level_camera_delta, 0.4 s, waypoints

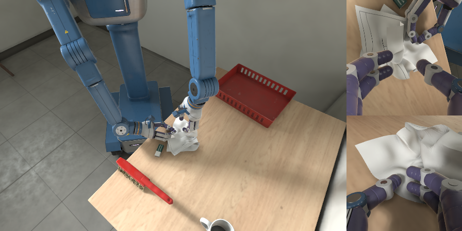R -21 780 500, 92 36 12, 19 -17 -97, 6, tips 0 -12 145, 12 11 147, -12 11 147. L 34 656 461, -22 97 11, -44 -20 88, 31, tips 0 25 146, 12 -23 147, -12 -23 147. Camera 799, -1 80 61, 100 2 0

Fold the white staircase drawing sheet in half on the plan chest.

R500504500500501502502t500500500i500500500m500505502 L486504486502500497501t500500500i500499500m500500500
